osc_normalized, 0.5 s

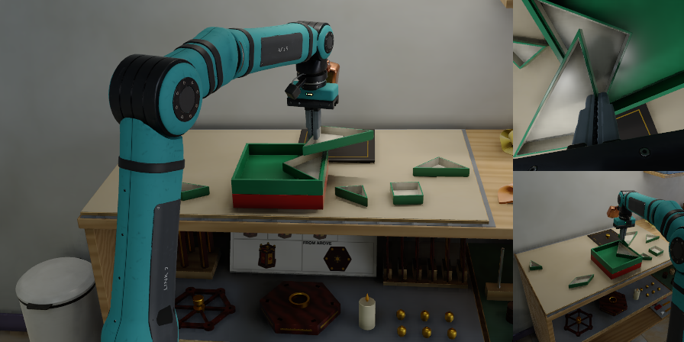R 768 -56 931, 0 0 -100, -6 100 0, 2. Camera -607 -611 1556, 80 42 -43, 43 -90 -6

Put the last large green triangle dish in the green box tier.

[-0.430, 0.285, 0.005, -0.001, -0.002, -0.503, 1.00]
